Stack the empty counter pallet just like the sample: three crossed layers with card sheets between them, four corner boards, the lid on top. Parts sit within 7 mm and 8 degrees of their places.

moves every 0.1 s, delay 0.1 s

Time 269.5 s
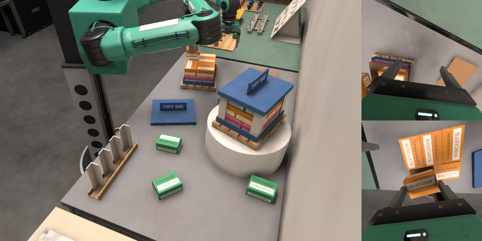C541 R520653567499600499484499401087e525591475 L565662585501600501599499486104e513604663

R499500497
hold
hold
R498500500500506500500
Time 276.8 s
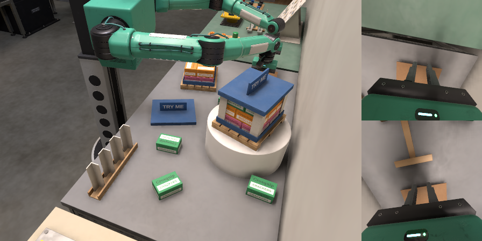C541 R605686531501600499408501539026e529613477 L624686577501600501593499463026e554617640

hold
R498507499 L498507501500501500500
R497514498 L497514502
R498514499 L497516501
R499510500 L498511499
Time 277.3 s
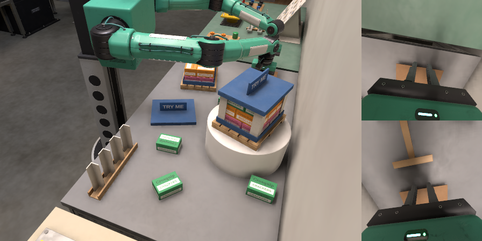C541 R604689531501600499408501539026e529615477 L623689578501600501593499462026e554619640

R499505501 L498505498500500500500
R499501502 L497501497
R500499504 L497499495
R501499505 L496499493
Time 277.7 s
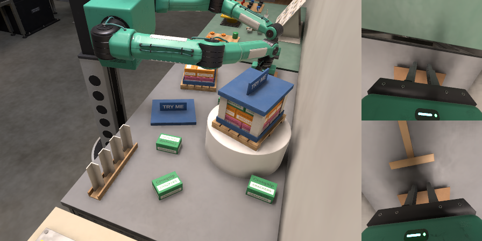C541 R605692531501600499408501539026e529617478 L623693577501600501593499462026e554621640

R501499505501500500500
R500499505
hold
hold
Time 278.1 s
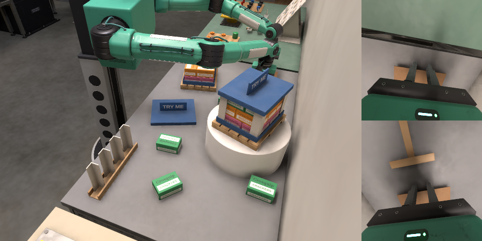C541 R605692531500600498408501539027e530617480 L623693577502600502593499463026e554621639

R500490507 L496490491
R500480508 L494480490
R497467508502499499500e501482501 L490467490498500501500e500484501
R493459507502498499500 L485459490498499501500
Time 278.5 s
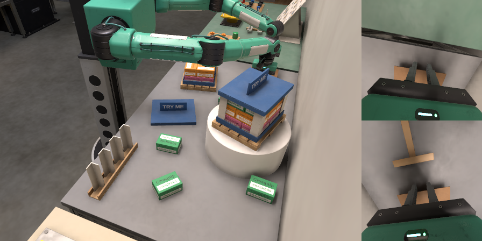C541 R605687531500600498408501538027e530615480 L623688577502600503593499463026e554619640

R486455506502497499500 L477456490498498501500
R478457506502496499500 L468458491498498501500
R470462506503496499500 L459464491498498501500e494484518
R462470506503497499500 L452472491498498501500e491487522
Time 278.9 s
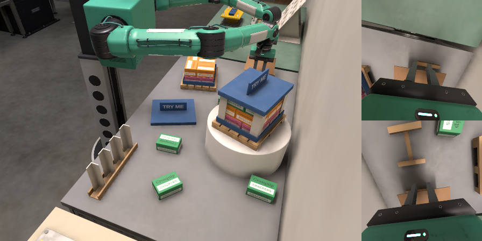C541 R598670531501600497406502534027e528604473 L614670577502600503594499467026e552610646

R457478506503497499500 L447480491497498501500e492492520
R454484506503497500500 L445486491497498502500e491494520
R453490506503496500500 L444491492498498502500
R453493506502496500500 L443494492498498501500
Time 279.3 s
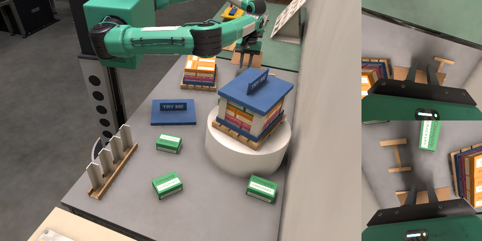C541 R579663531501600497404502530027e523595460 L593663577502600503596499472026e548605658

R453494505502496500500 L443495492497498501500
R452495505503497500500e490493481 L443496492497498502500
R452495505503497500500e491493484 L444496492498497502500
R452495505503496500500e492495487 L444496493498497501500
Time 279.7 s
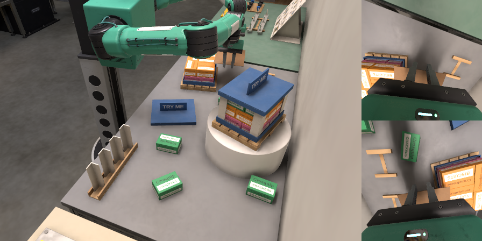C541 R559661530501600497403502525026e518591450 L570662578502600503597499477026e544604665

R453495505503496500500 L445497493498498501500
R454495505503497500500 L447497493497498501500
R458496505502497500500 L451497494497498501500e498497503
R463498505502497500500 L457498494498498501500
